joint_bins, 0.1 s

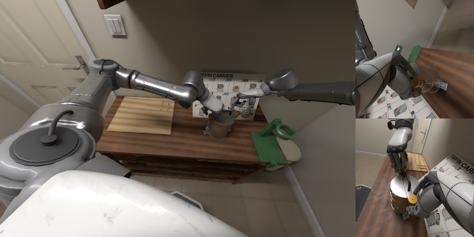R joints 93 37 -127 60 -1 61 96, 660 -81 176, -35 2 -94, 7 100 0, 23, tips 14 23 134, 17 78 135, 7 47 80, -11 43 71. L joints 65 54 -74 124 62 -44 -11, 572 44 177, 34 -2 -94, 6 100 0, 22, tips 14 -24 134, 16 -78 135, 7 -47 80, -11 -43 71. Torso joints 728. Base. Head 25 51. Camera 125 32 661, 57 27 -78, 43 -90 0

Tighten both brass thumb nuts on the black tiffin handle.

128 128 128 128 128 128 128 55 128 129 128 128 128 128 128 128 128 128 128 128 128 128 128 128 129 129 127 55 129 127 128 128 129 128 128 128 128 128 128 128 128 128 128 128 128 128
